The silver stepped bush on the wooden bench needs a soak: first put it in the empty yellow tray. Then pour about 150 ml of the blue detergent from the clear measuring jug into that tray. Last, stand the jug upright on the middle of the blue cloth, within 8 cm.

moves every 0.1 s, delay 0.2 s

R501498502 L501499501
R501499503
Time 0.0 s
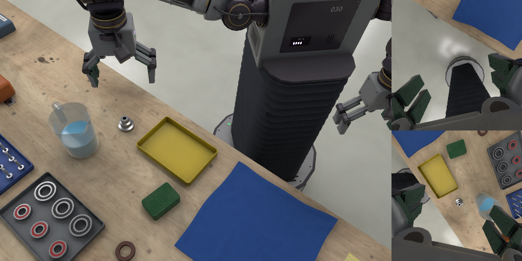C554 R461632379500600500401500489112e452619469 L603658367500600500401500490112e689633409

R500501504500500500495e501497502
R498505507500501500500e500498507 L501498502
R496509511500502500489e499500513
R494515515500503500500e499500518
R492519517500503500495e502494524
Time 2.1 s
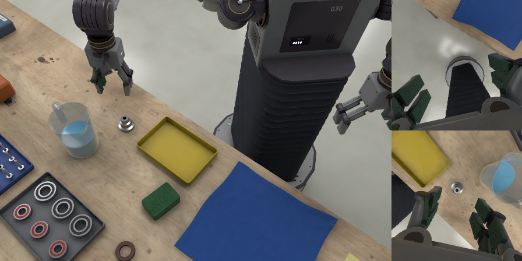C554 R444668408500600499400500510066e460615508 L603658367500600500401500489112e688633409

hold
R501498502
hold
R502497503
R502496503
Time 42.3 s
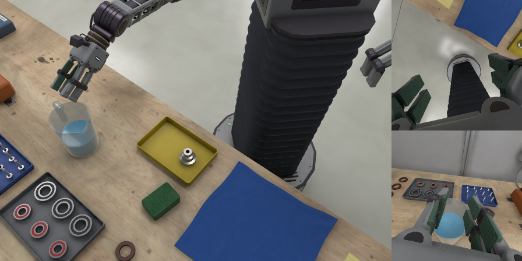C554 R412665402446548431428516567040e485662530 L603618367500600500401500489112e689592409

R494492520500502506500e507493511
R495492518500502505500
R495492517501502504500
R495492516501502504500e505493508
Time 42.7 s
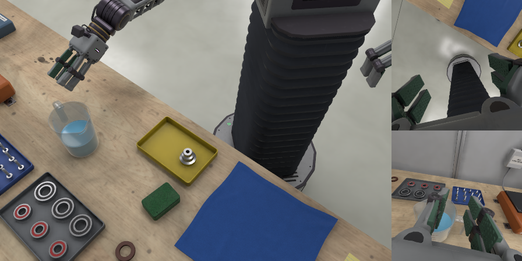C554 R409662410439543433429509570040e489659536 L603618367500600500401500489112e689592409

R496493514501501504500
R497494513500501504500
R498494511500501503500
R499494509500501502500e501497504
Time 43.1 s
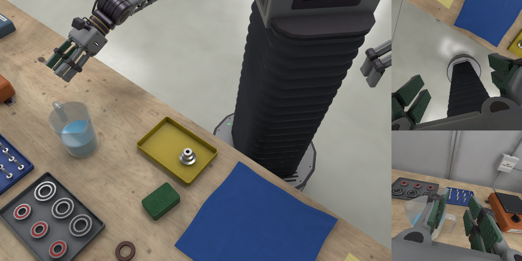C554 R406660416435540435430504572040e492656540 L603618367500600500401500489112e689592409

R499495508501501502500
R499496507501501502500
R499496505
R500497504
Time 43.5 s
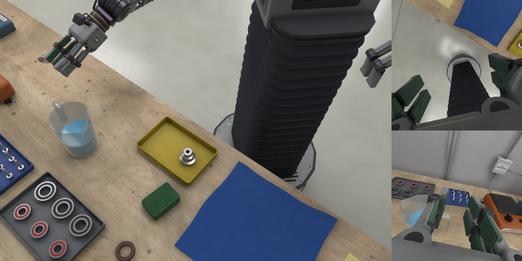C554 R405659420433538436431501573040e494655542 L603618367500600500401500489112e689592409

hold
hold
hold
R501501501
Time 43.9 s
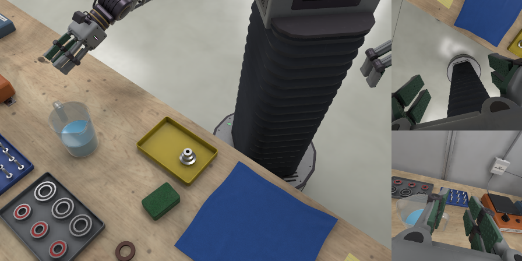C554 R405658421433538437432500573040e494655543 L603618367500600500401500489112e689592409

R501504501499500501500e505512494
R502509502e512522490
R502514502499500501503e517528487
R502520501499500501500e519530485
R501525501499500502495e520529484
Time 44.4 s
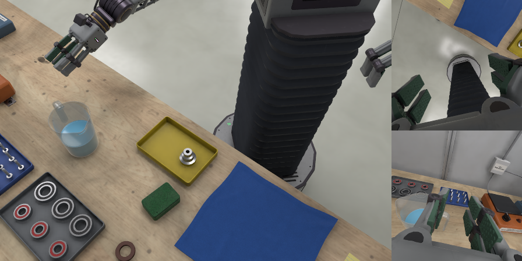C554 R405660421432537436432500573040e497659541 L603618367500600500401500489112e689592409

R500527501499500502500
R501526501499500501500
R501525500499500501500
R501524501498500501500
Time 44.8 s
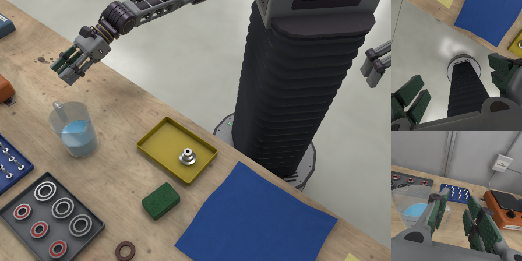C554 R405670421432535436432500573038e505670536 L603618367500600500401500489112e689592409

R500525500
R500525499499500501497
R499525498
R498524498499500501500
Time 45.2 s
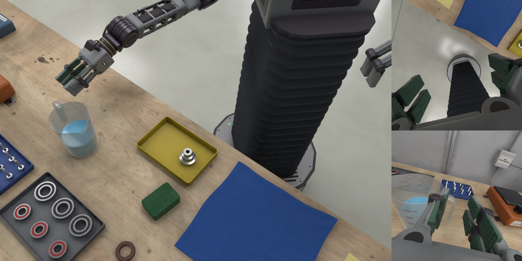C554 R405682420431533435431500573038e510674534 L603618367500600500401500489112e689592409

R496521499
R496518498
R497512499
R498506499
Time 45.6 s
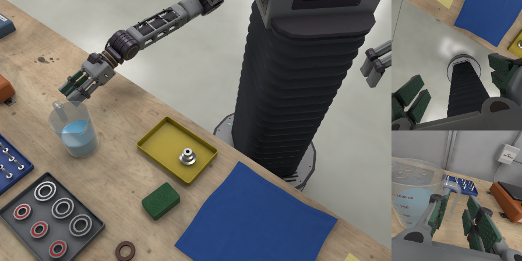C554 R403692419431531435431500573035e512677531 L603618367500600500401500489112e689592409

hold
hold
hold
R501499501499500501503
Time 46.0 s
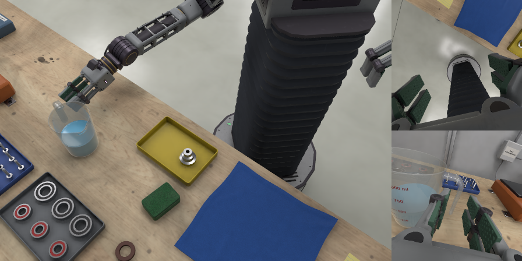C554 R402697418431531435431500573035e511678529 L603618367500600500401500489112e689592409

R499500501499500501495
R497502499500501500500
R494503497500501500490
R492503495
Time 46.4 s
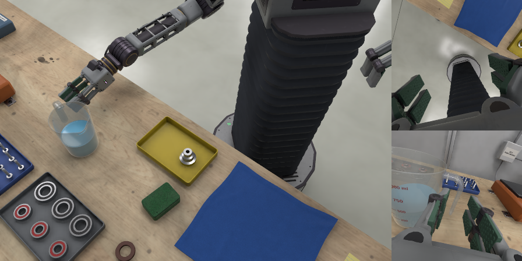C554 R402697418430530435432500573033e512679529 L603618367500600500401500489112e689592409

R492501495
R492500495
R493499494
R493499493
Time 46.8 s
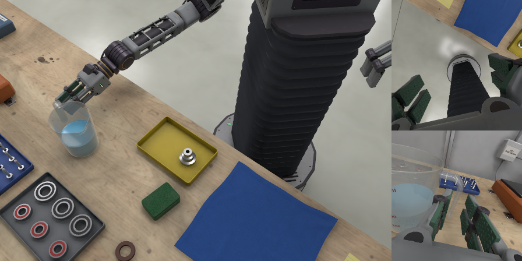C554 R398699416430530435432500573028e509680526 L603618367500600500401500489112e689592409

R493498493
R492498494
R493498494
R496499496
